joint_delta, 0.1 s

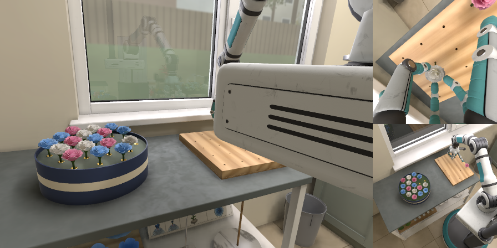R joints 29 57 77 -2 45 -103, 615 -317 105, -1 -3 -100, 24 97 -3, 40, tips 0 -28 147, 113 -37 129, 16 23 147, -16 22 147, -111 -36 131. Torso joints 767. Base. Camera 8 370 347, 76 -59 -28, -61 -79 3

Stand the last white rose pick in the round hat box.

R500500500500500500484t500506497i494502506m497496497r503497498l505501504
